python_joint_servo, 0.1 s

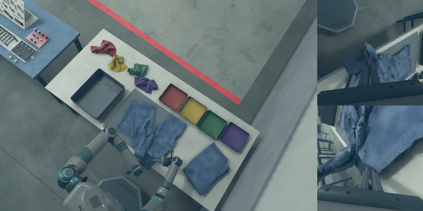R joints 25 9 -16 62 55 -96 -16, 534 -93 822, -28 61 -74, 31 -67 -67, 8. L joints 60 8 -109 108 41 -100 -88, 447 16 920, 32 26 -91, 23 91 34, 5. Torso joints 941. Base. Camera 273 -190 2976, 30 16 -94, 58 -81 5
right.servo_j([0.428, 0.154, -0.272, 1.078, 0.960, -1.667, -0.280])
right.gripper.move(0.008)
left.servo_j([1.055, 0.143, -1.899, 1.889, 0.716, -1.752, -1.543])
left.gripper.move(0.005)
torso.move(0.941)
base.move(0.000, 0.000, 0.000)

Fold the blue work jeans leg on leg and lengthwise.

right.servo_j([0.427, 0.153, -0.276, 1.076, 0.952, -1.663, -0.276])
right.gripper.move(0.009)
left.servo_j([1.040, 0.009, -1.950, 1.726, 0.750, -1.779, -1.638])
left.gripper.move(0.007)
